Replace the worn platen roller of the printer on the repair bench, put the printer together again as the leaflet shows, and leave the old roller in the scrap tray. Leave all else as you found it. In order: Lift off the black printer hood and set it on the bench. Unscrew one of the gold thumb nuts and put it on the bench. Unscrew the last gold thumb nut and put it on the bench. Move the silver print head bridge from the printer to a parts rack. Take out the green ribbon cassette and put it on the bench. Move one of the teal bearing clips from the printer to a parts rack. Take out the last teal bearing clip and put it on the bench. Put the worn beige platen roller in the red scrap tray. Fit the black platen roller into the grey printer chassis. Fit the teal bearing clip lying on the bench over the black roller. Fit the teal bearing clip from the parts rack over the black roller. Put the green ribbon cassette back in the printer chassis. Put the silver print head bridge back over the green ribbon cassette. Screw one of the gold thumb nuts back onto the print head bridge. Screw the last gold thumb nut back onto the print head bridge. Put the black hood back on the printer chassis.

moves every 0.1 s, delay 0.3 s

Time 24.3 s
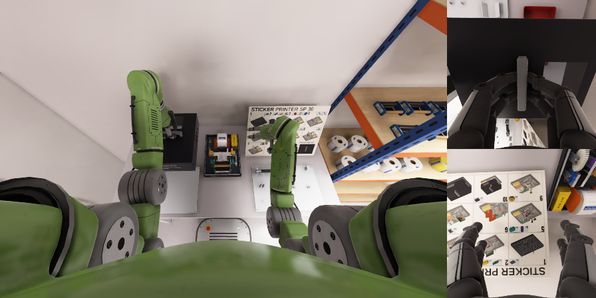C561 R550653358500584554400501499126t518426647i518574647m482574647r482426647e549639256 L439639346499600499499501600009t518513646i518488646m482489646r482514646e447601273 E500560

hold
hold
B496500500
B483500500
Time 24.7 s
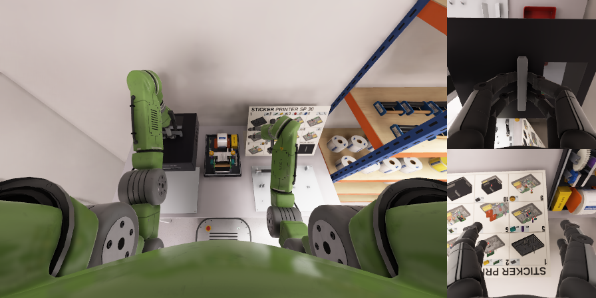C561 R550653358500584554400501499126t518426647i518574647m482574647r482426647e550639256 L439639346499600499499501600009t518513646i518488646m482489646r482514646e447601273 E500560

B467500500
B456500500
B455500500
Lt500471483r500458472 B464500500
B480500500
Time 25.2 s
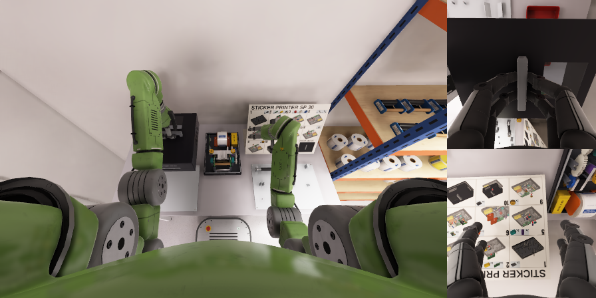C561 R550654356500585553400501499126t518426647i518574647m482574647r482426647e550638251 L439639344499600498499502600009t518513646i518488646m482489646r482514646e447600268 E500560

hold
hold
hold
hold
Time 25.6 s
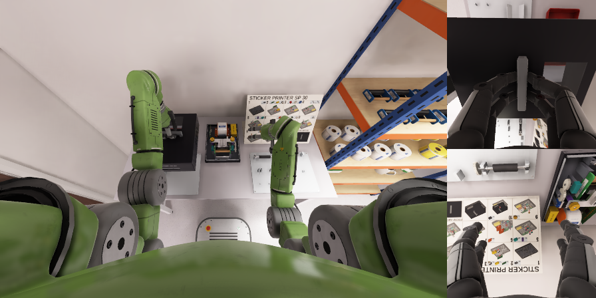C560 R550652360500583555400501499126t518426647i518574647m482574647r482426647e550639262 L439637348499600501499499600009t518513646i518488646m482489646r482514646e447601279 E500560

hold
hold
hold
hold
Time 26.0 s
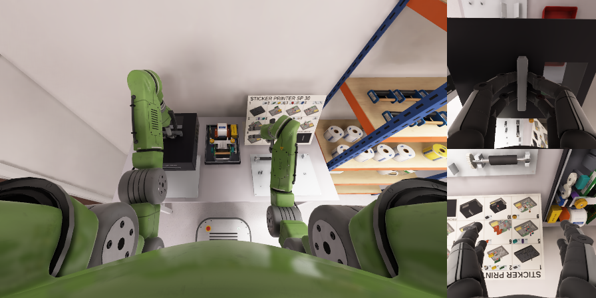C561 R550654357500585553400501499126t518426647i518574647m482574647r482426647e550638253 L439639345499600498499502600009t518513646i518488646m482489646r482514646e447601270 E500560

hold
hold
L499505493
L497510481
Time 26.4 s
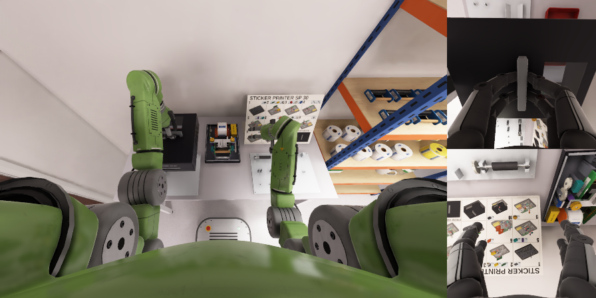C560 R550653359500584554400501499126t518426647i518574647m482574647r482426647e550639258 L439638347499600500499500600009t518513646i518488646m482489646r482514646e447601275 E500560

L496513475e500520483
Re500500501 L497513477
L497515480
L497515483
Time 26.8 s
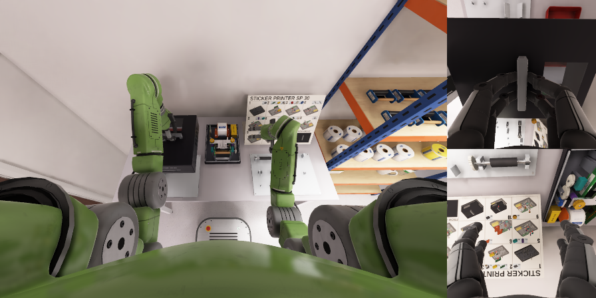C561 R550653357500584554400501499126t518426647i518574647m482574647r482426647e550639254 L438641343499600499499501600009t518513646i518488646m482489646r482514646e447603268 E500560

L497518483
L497515482
L497514480
L497515480
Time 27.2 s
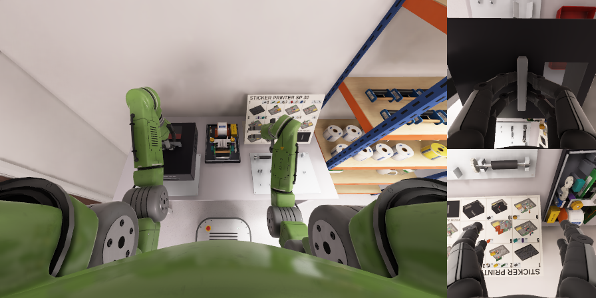C560 R550652358500584554400501499126t518426647i518574647m482574647r482426647e550638257 L437647336499600500499500600009t518513646i518488646m482489646r482514646e447610263 E500560

L498517484
L499519489
L500521495
L500523498
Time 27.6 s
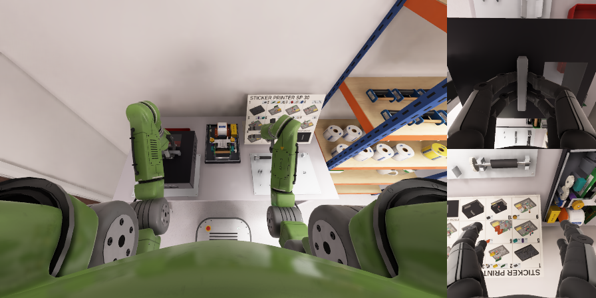C561 R550652358500584554400501499126t518426647i518574647m482574647r482426647e550638256 L436654328499600500499500600009t518513646i518488646m482489646r482514646e448615255 E500560

L500522499
L500520498i500544466
L500511498
L500503498
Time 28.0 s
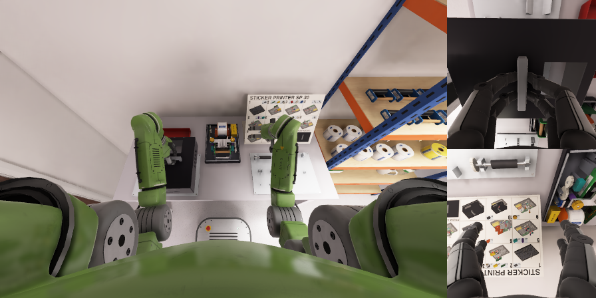C561 R550652358500584554400501499126t518426647i518574647m482574647r482426647e550638257 L435664326499600499499501600009t518513646i518488646m482489646r482514646e449621252 E500560

hold
hold
hold
L501499499
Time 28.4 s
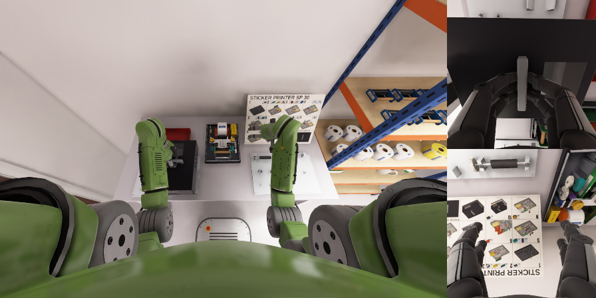C561 R550652358500584554400501499126t518426647i518574647m482574647r482426647e550638256 L435670326499600499499501600009t518513646i518488646m482489646r482514646e449624251 E500560

L501500498
L501501498
L500501498
L500501498
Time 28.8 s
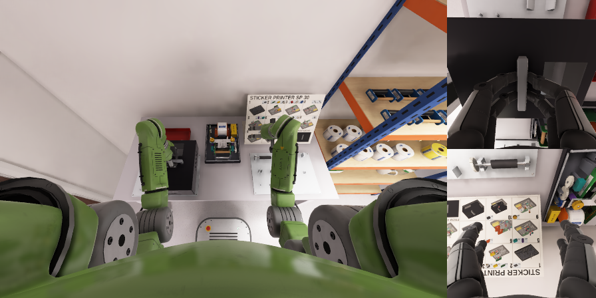C561 R550652358500584554400501499126t518426647i518574647m482574647r482426647e550638256 L435670326499600499499501600009t518513646i518488646m482489646r482514646e449624251 E500560

L501501497
L502502498
L502502498
L501501499
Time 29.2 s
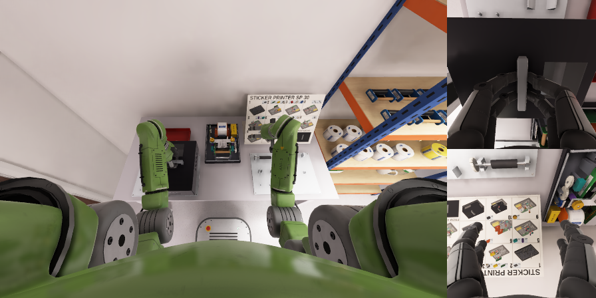C561 R550652358500584554400501499126t518426647i518574647m482574647r482426647e550638256 L435671325499600499499501600009t518513646i518488646m482489646r482514646e449625251 E500560

L500501498
L500501498
L500501498
L501501498
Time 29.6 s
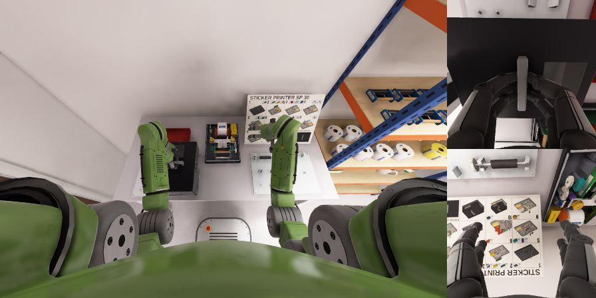C561 R550652358500584554400501499126t518426647i518574647m482574647r482426647e550638256 L436673325499600499499501600009t518513646i518488646m482489646r482514646e449625250 E500560

L500498499
hold
L500498499
hold
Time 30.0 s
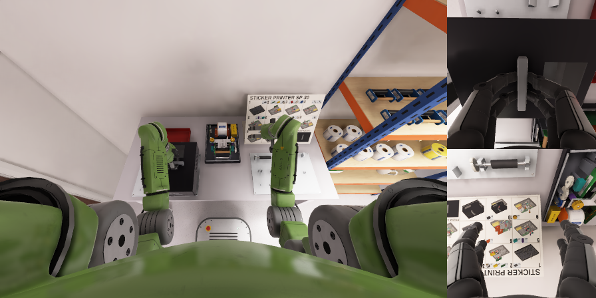C561 R550652358500584554400501499126t518426647i518574647m482574647r482426647e550638257 L436673325499600500499500600009t518513646i518488646m482489646r482514646e449626250 E500560

hold
hold
Lt500473485i500543468m500542470r500460474
L500499499t500486494i500524488m500523489r500479491
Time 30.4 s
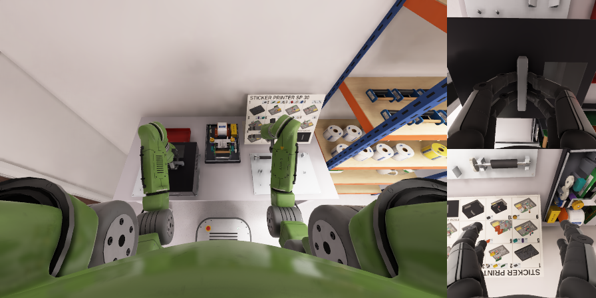C561 R550652358500584554400501499126t518426647i518574647m482574647r482426647e550638256 L436673325499600499499501600009t518513646i518488646m482489646r482514646e449626250 E500560

Lt500501500i500501500m500501500r500499500
Li500499500m500499500r500501500
Lt500501500i500499500m500499500r500501500
Lt500501499i500499499m500499499r500501499
Lt500502499i500498499m500498499r500502499
Lt500509500i500489500m500488500r500509500
Lt500514501i500483500m500482500r500514500
Lm500486501
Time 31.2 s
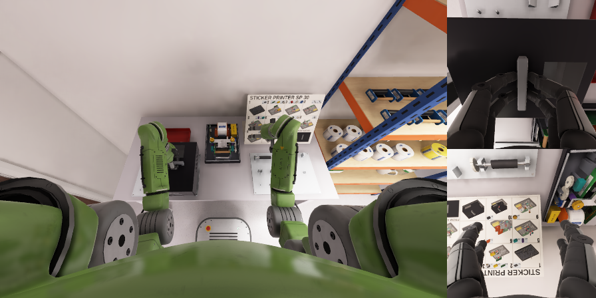C561 R550652358500584554400501499126t518426647i518574647m482574647r482426647e550638257 L435673325499600499499501600015t518516646i518486647m482486646r482517647e449626250 E500560

Li500492500r500507500
hold
Lm500499500
hold
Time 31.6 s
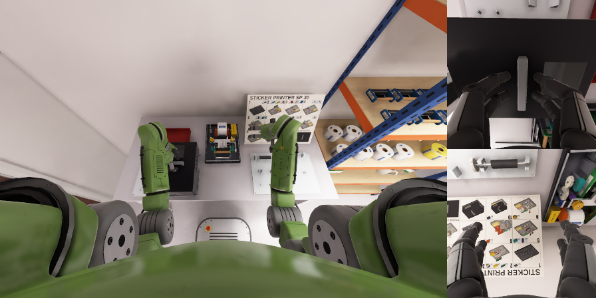C561 R550652358500584554400501499126t518426647i518574647m482574647r482426647e550638257 L435673325499600499499501600041t518529646i518472646m482471646r482528646e449626250 E500560

hold
Re500494497 L501491499e500492501
L501482499
L500476499
L500477498
L500476500
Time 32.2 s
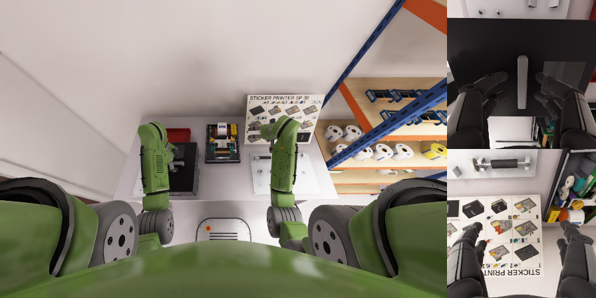C561 R550654358500584554400501499126t518426647i518574647m482574647r482426647e550639256 L436672325499600499499501600045t518531647i518469646m482469647r482531646e449626250 E500560

L500479500
L500486500
hold
hold
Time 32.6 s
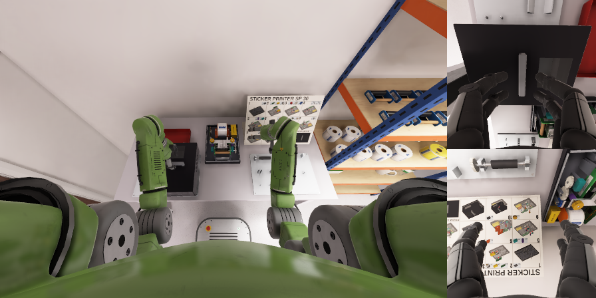C561 R550654358500584554400501499126t518426647i518574647m482574647r482426647e550638256 L436663325499600500499500600046t518531647i518469646m482469647r482531646e449622251 E500560

L500499499
R497500499499500500500
R484502500496500500500
R470504501492500500500
R461506502489500500500
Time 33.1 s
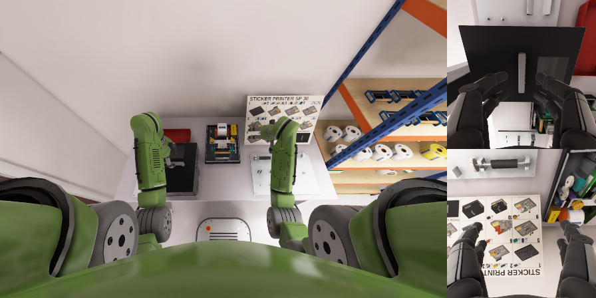C561 R550654358500584554400501499126t518426647i518574647m482574647r482426647e550638256 L436661325499600499499501600046t518531647i518469646m482469647r482531646e449619252 E500560

R459505503488500500500
R459506503488500500500
R459506503488500500500
R460505503489500500500
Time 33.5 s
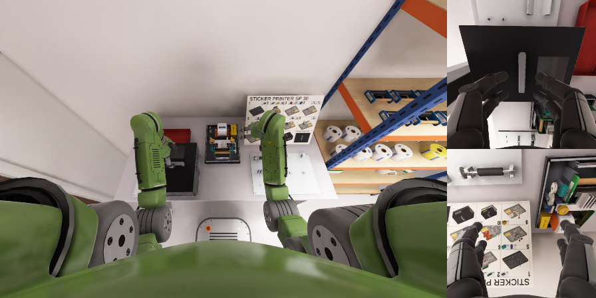C561 R538657359500590543400501499126t518426647i518574647m482574647r482426647e547636262 L436661325499600499499501600046t518531647i518469646m482469647r482531646e449619252 E500560

R461505502489500501500
R461506501489500501500
R460507501488500501500
R460507502488500500500
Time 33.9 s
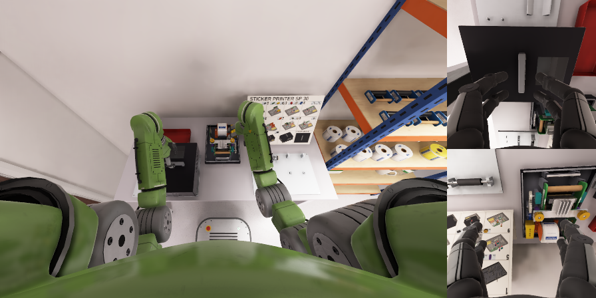C561 R521659360501596528400502499126t518426647i518574647m482574647r482426647e541632272 L436661325499600499499501600046t518531647i518469646m482469647r482531646e449619251 E500560

R463506503489500500500
R476503502
hold
hold
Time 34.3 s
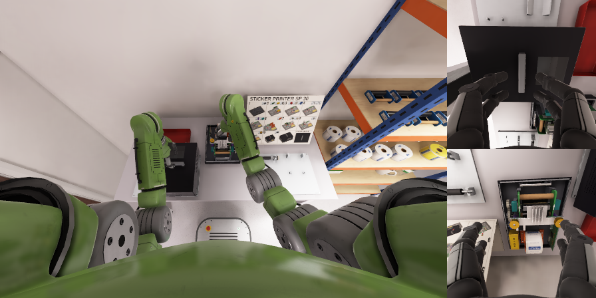C561 R505663360502599511400502499126t518426647i518574647m482574647r482426647e533626283 L436661325499600499499501600046t518531647i518469646m482469647r482531646e449619251 E500560

R502499498500500501500
hold
hold
hold
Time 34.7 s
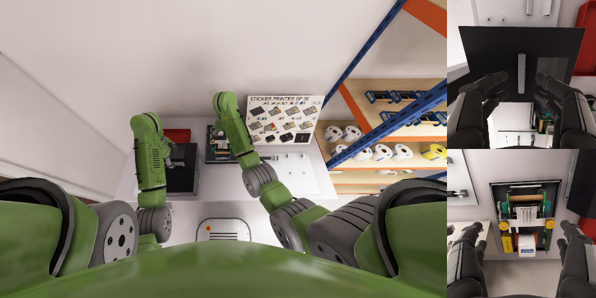C561 R501663360502600508400502499126t518426647i518574647m482574647r482426647e530623287 L436661325499600499499501600046t518531647i518469646m482469647r482531646e449619251 E500560

hold
hold
R501500499
hold
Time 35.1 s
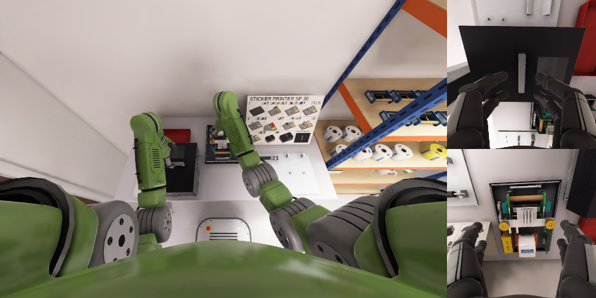C561 R500664361501600507400501499126t518426647i518574647m482574647r482426647e530623287 L436661325499600499499501600046t518531647i518469646m482469647r482531646e449619251 E500560

hold
hold
R500499500
hold
hold
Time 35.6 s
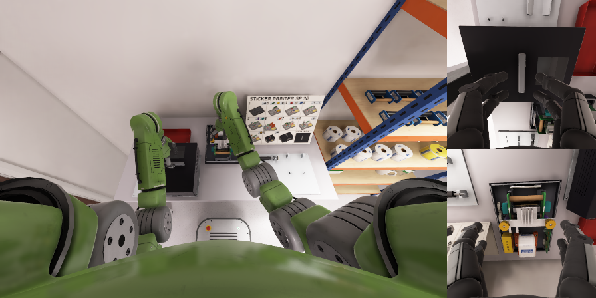C561 R500664361501600508400501499126t518426647i518574647m482574647r482426647e530623287 L436661325499600499499501600046t518531647i518469646m482469647r482531646e449619251 E500560

hold
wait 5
R503500499500493500500t500505500i500495500m500495500r500505500
R504501500500486500500t500511500i500489500m500489500r500511500
R505501500499483500500t500511500i500489500m500489500r500511500
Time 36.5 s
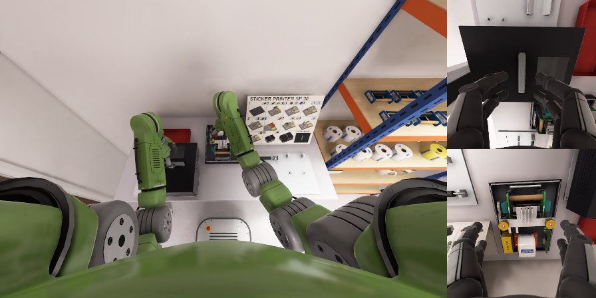C561 R500664361501600508400501499126t518426647i518574647m482574647r482426647e530623287 L436661325499600499499501600046t518531647i518469646m482469647r482531646e449619251 E500560

R505501500499483499500t500509499i500489499m500489499r500511499
R505501501499483499500t500506500i500489500m500489500r500511500
R505501501500483499500t500505500i500489500m500489500r500511500
R505501501500483500500t500506500i500488500m500488500r500512500
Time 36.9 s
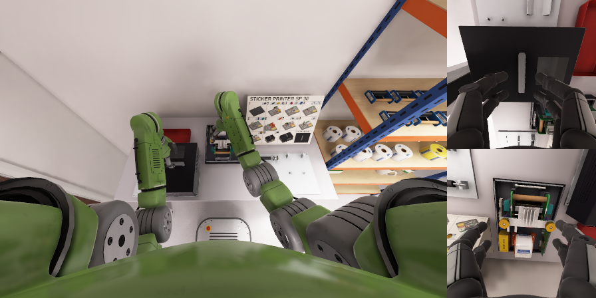C561 R501664361500600507401501484111t518436647i518563647m482564647r482437647e531623287 L436661325499600499499501600046t518531647i518469646m482469647r482531646e449619251 E500560

R505501500500483500500t500507500i500489500m500489500r500511500
R504501500499484499500t500508500i500489500m500489500r500511500
R504501500499484499500t500508500i500488500m500488500r500512500
R504500501499483499500t500509500i500495500m500495500r500505500
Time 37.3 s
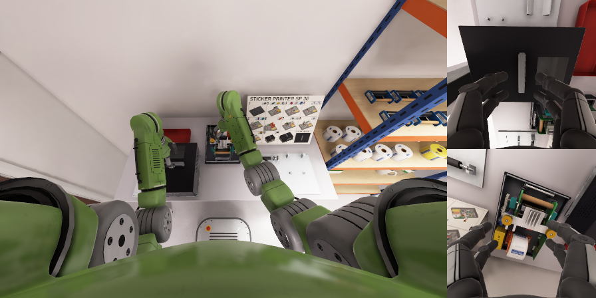C561 R503665362500600506408502460090t518444647i518550647m482550647r482450647e532622288 L436661325499600499499501600046t518531647i518469646m482469647r482531646e449619251 E500560

R505501500500483499500t500509500i500495500m500495500r500505500
R505501500500483499500t500509500i500497500m500497500r500503500
R504502500499483500500t500504500i500491499m500491499r500509499
R504500501499483500500t500521495i500467490m500467490r500533490
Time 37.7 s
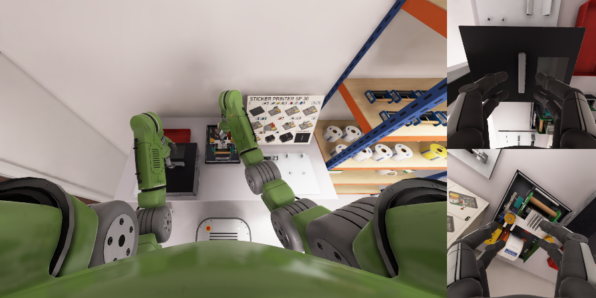C561 R504666363499600505420502439067t518455647i518537647m482537647r482463647e532621289 L436661325499600499499501600046t518531647i518469646m482469647r482531646e449619251 E500560

R505500500500484499500t500503500i500501500m500501500r500499500
R505500500500484499500i500510502m500510502r500490502
R505502500499483499500
R504501500499483500500
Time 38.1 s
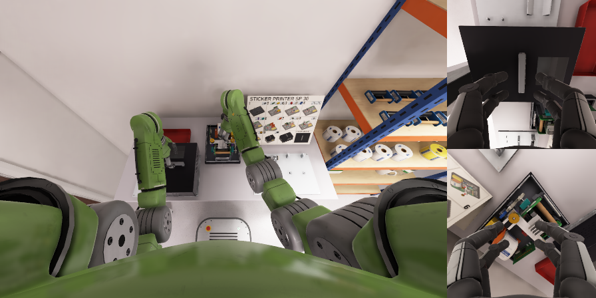C561 R506666363499600503438502422041t518467646i518525645m482525645r482475645e533620289 L436661325499600499499501600046t518531647i518469646m482469647r482531646e449619251 E500560

R504501500500483500500
R505501500500484499500
R505501500500484499500
R505501501499483499500
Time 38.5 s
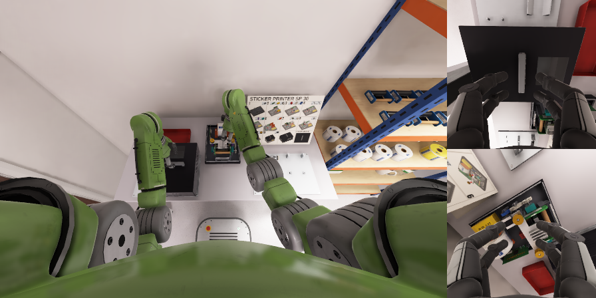C561 R508667364499600502458502409052t518466647i518534647m482534647r482466647e533619290 L436661325499600499499501600046t518531647i518469646m482469647r482531646e449619251 E500560

R505502501499483499500
R504501501500483500500
R504501500500484500500
R503500499500490500500
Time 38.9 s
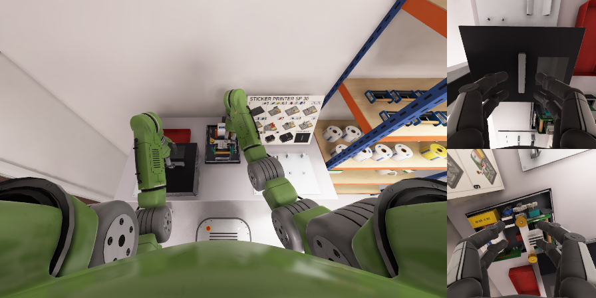C561 R509668364500600502481502402053t518465647i518534647m482534647r482466647e534618291 L436661325499600499499501600046t518531647i518469646m482469647r482531646e449619251 E500560

hold
hold
hold
hold
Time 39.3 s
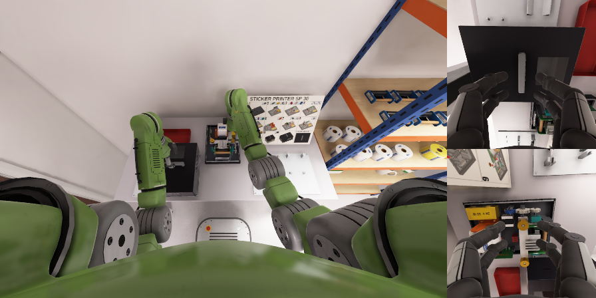C561 R511668364500600501502501400053t518465647i518534647m482534647r482466647e534617291 L436661325499600499499501600046t518531647i518469646m482469647r482531646e449619251 E500560

hold
R501499499
hold
R501499498
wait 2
R501505498t500503500i500497500m500497500r500503500
R501511497500499499500t500509500i500491500m500491500r500509500
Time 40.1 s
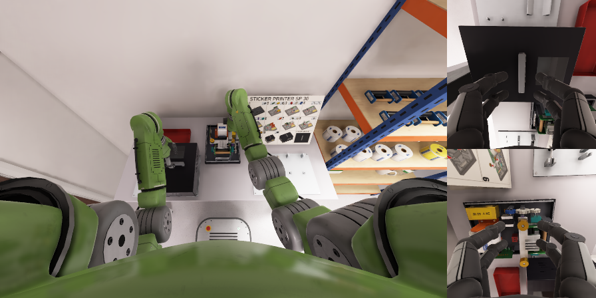C561 R511668364500600501502501400053t518465647i518534647m482534647r482466647e534617291 L436661325499600499499501600046t518531647i518469646m482469647r482531646e449619251 E500560

R501514497t500503500i500498500m500498500r500502500
R501512497t500514496i500479494m500479494r500521494
R501507498500500500500t500503500i500497500m500497500r500503500
Rt500504501i500497501m500497501r500503501
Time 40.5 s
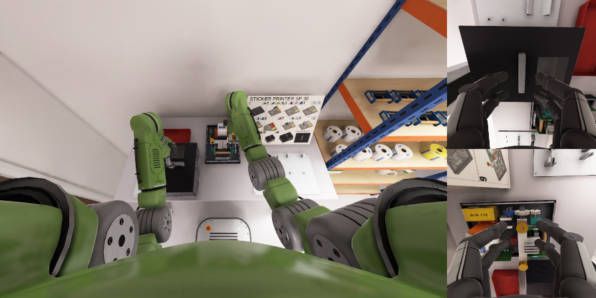C561 R511671364501600501503501400042t518471647i518529647m482529647r482471647e534618291 L436661325499600499499501600046t518531647i518469646m482469647r482531646e449619251 E500560

Rt500510498i500486496m500486496r500514496
Rt500529487i500460479m500460479r500540479
R501500499t500498501i500503501m500503501r500497501
R501503499
